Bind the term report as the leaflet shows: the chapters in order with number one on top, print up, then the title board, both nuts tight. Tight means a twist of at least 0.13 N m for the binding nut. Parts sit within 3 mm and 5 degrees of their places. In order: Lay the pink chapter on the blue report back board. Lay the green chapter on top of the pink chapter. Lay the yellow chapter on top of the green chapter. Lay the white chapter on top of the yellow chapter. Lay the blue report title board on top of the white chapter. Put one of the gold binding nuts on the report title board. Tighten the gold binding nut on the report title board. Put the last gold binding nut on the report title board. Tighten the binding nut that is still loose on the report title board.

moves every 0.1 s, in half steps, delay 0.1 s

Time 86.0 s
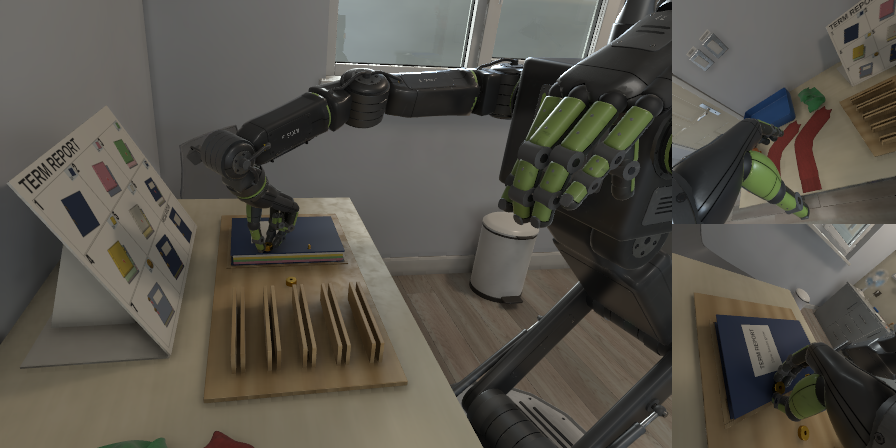C525 R473601448500600500559500580015t515530624i525560626m507560625r490543556l478542551e514535473 L548528337501600500592499539096t515512623i521394624m504394625r487393622l472396602e618530317

R501498504i500508500r500497503l500500503
Rt500498500i499505500r500498506l500499503
Rt500501500r500499504l501498506
hold
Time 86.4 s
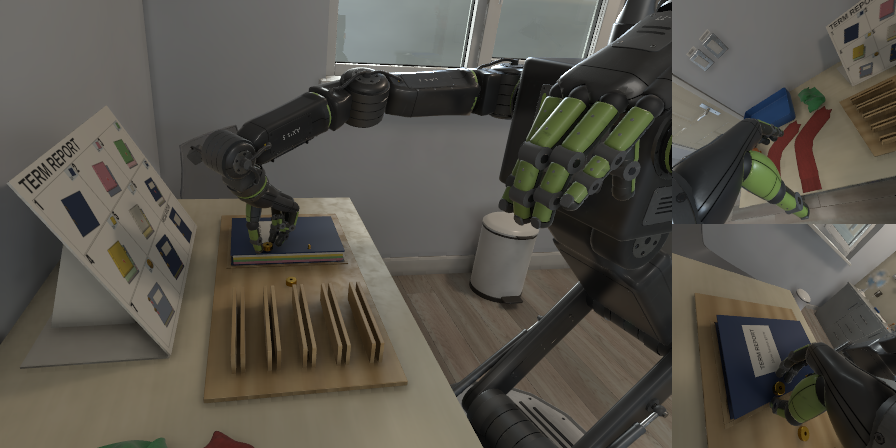C525 R473601448500600500559500581029t515524624i524568625m506568625r490540559l478541554e514535473 L548529337501600500592499539096t515512623i521394624m504394625r487393622l472396602e618530317

Rr500500502l500500503
Rr500500502l500500502
Rr500500502
Rr500500502
R502498502500484500500r500500502
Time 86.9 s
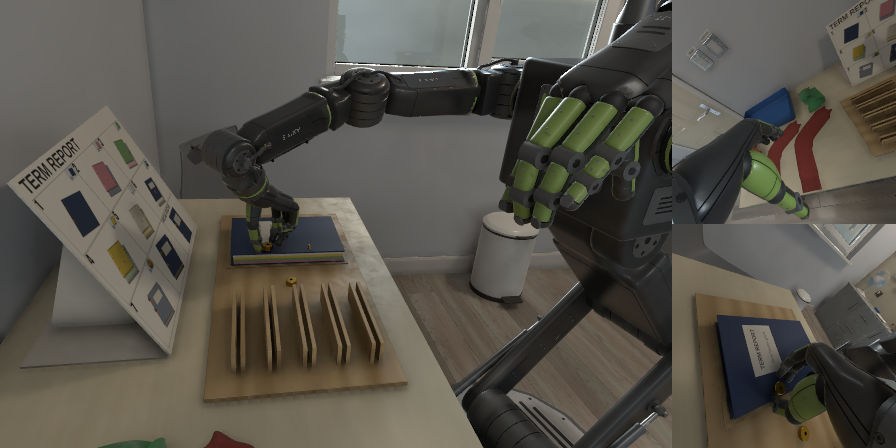C525 R473601448500600500559500581028t515525624i524568625m506568625r490540564l478539559e514535473 L548529337501600500592499539096t515512623i521394624m504394625r487393622l472396602e618530317

R502496502500454500500r500500502
R502496502500422500500
R502496502500398500500
R500496502502386500500
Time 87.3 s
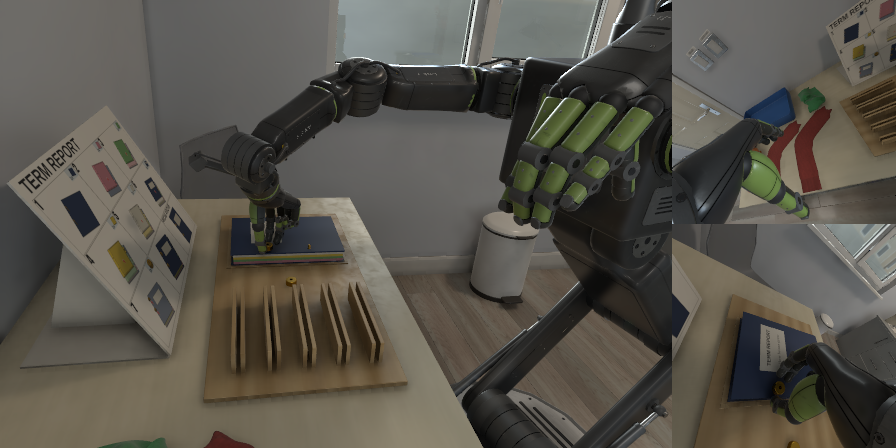C525 R473601448500600500520500598028t515525624i524568625m506568625r490540566l478539559e512531478 L548529337501600500592499539096t515512623i521394624m504394625r487393622l472396602e618530317

R500498502502384502500
R502498502500384500500
R504498501500384500500
R504498501500382500500
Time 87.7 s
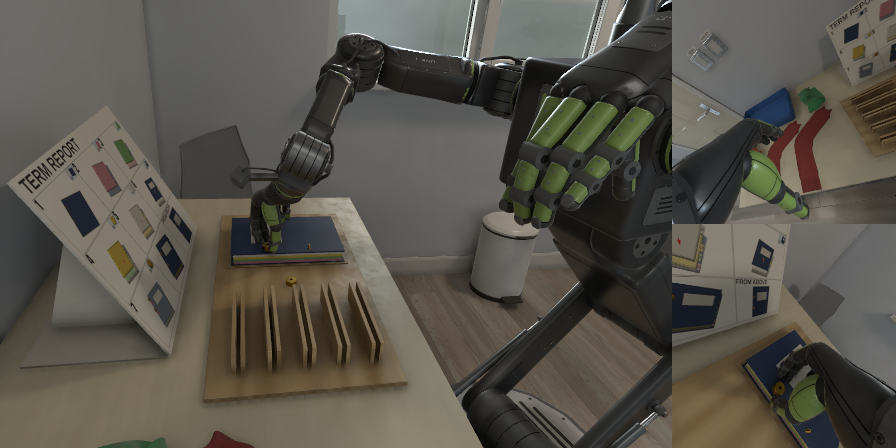C525 R473601448500600500438500578028t515525624i524568625m506568625r490540566l478539559e511522492 L548529337501600500592499539096t515512623i521394624m504394625r487393622l472396602e618530317

R504498501500382500500
R502498502500384500500e515500603
R502498502500384500500
R502500502500392500500
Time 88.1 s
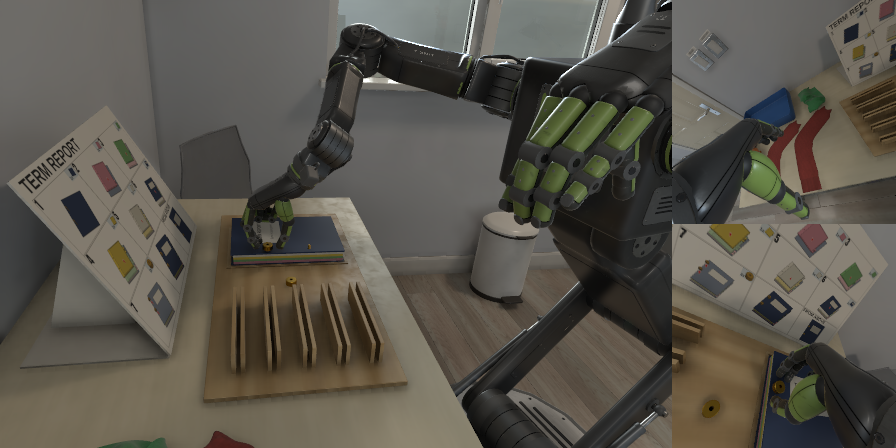C525 R473601448500600500400500502028t515525624i524568625m506568625r490540566l478539559e513518512 L548528337501600500592499539096t515512623i521394624m504394625r487393622l472396602e618530317

R500498502500408502500
R500498502498418500500
R498498502498430498500
R498498502498442500500
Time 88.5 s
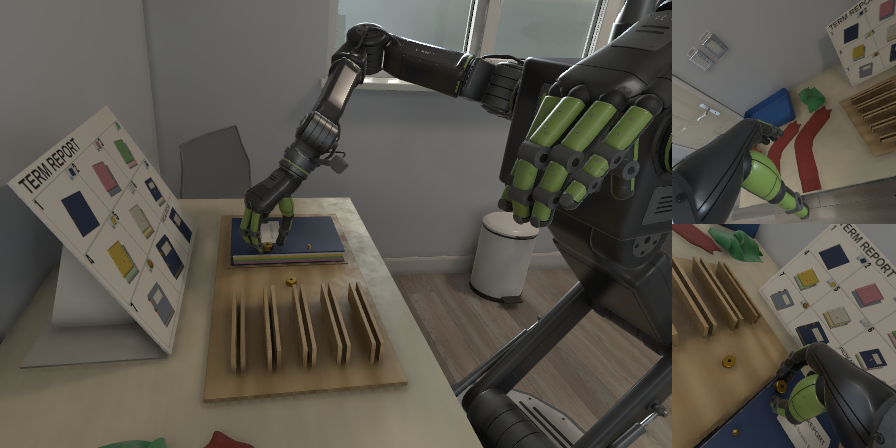C525 R474601448500600501422501437028t515525624i524568625m506568625r490540566l478539559e517518526 L548528337501600500592499539096t515512623i521394624m504394625r487393622l472396602e618530317

R498498502500452500500
R498500502500462500500t500504500i500495500m500495500
R498498500498480502500
Rt500504500i500494500m500495500
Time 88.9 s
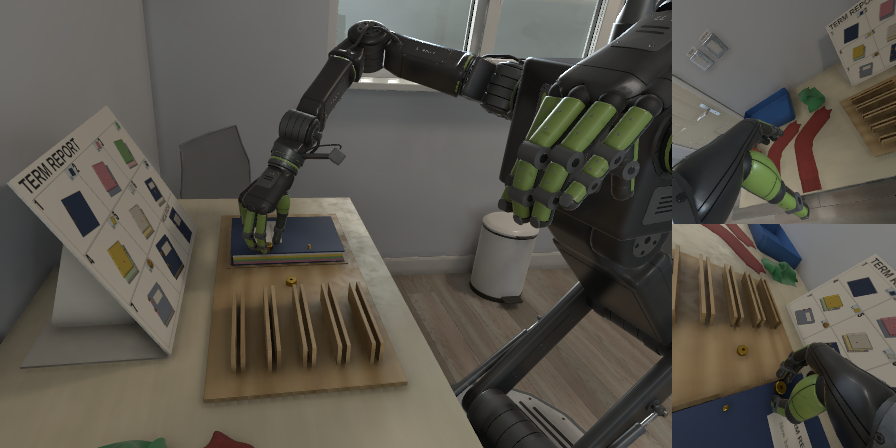C525 R473601448500600500446500416024t515527624i524566626m506566625r490540566l478539559e518517527 L548529337501600500592499539096t515512623i521394624m504394625r487393622l472396602e618530317

Rt500504500i500494500m500495500
Ri500494500m500495500
Rt500503500i500494500m500495500
Rt500501500i500498500m500499500
